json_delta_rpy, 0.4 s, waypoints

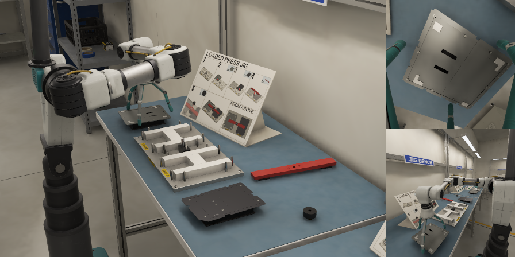R 419 259 879, 0 0 -100, -100 5 0, 175, tips 0 -108 193, 95 55 191, -95 55 191. Base. Camera -158 -1678 1693, 34 85 -40, 92 -39 -3

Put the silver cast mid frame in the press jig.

{"arm": {"position": {"x": 0.0, "y": -0.3, "z": -4.8}, "rotation": {"roll": 0.0, "pitch": -0.1, "yaw": -0.5}, "thumb": {"thumb_x": 0.0, "thumb_y": 8.3, "thumb_z": 5.3}, "index": {"index_x": -8.9, "index_y": -5.7, "index_z": 6.0}, "middle": {"middle_x": 8.3, "middle_y": -4.9, "middle_z": 6.2}}, "base": {"forward": 0.0, "left": 0.9, "turn_left": 0.0}}
